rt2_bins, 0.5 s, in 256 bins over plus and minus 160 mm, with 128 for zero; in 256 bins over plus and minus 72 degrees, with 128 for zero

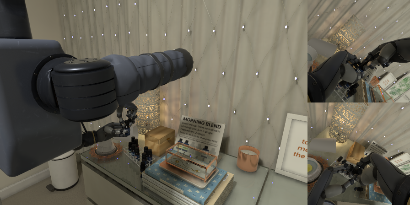R 447 39 205, 0 -1 -100, 97 -25 0, 13, tips 16 31 124, 23 60 125, 6 58 125, -10 43 56, -22 42 51. L 445 43 175, 44 -90 1, -90 -44 -7, 18, tips 16 -29 124, 21 -63 126, 4 -62 125, -12 -60 122, -27 -59 110. Base. Camera -145 -527 545, 78 55 -28, 57 -82 -1

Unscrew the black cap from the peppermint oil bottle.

0 128 129 128 129 129 207 254 126 127 129 128 129 129 128 129 129 128 128 128 128 128 128 128 128 128 128 128 128 246 128 128 128 128 128 128 128 128 128 128 128 128 128 128 128 128 128 128
